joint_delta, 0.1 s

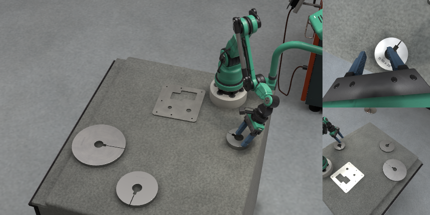R joints -42 22 151 -30 95 -81, 249 105 58, 26 -43 -87, -85 -52 0, 47. Camera 1507 262 1468, -66 -24 -71, -31 95 -3

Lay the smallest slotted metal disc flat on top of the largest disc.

R490552555504522540500
